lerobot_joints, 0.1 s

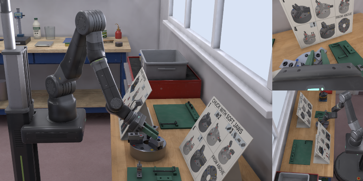R joints 49 44 103 122 33 34, 511 -306 117, 80 -22 -55, -27 -96 0, 22. Torso joints 525. Base. Camera 332 -1647 805, 6 94 -33, 100 -6 1
{"j1.pos": 48.6, "j2.pos": 43.9, "j3.pos": 102.9, "j4.pos": 122.0, "j5.pos": 32.5, "j6.pos": 33.6, "grip.pos": 20, "t1.pos": 524.8, "forward.pos": 0.0, "left.pos": 0.0, "turn_left.pos": 0.0}

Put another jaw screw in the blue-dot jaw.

{"j1.pos": 48.6, "j2.pos": 42.7, "j3.pos": 103.2, "j4.pos": 120.7, "j5.pos": 32.0, "j6.pos": 35.2, "grip.pos": 20, "t1.pos": 524.9, "forward.pos": 0.0, "left.pos": 0.1, "turn_left.pos": 0.0}
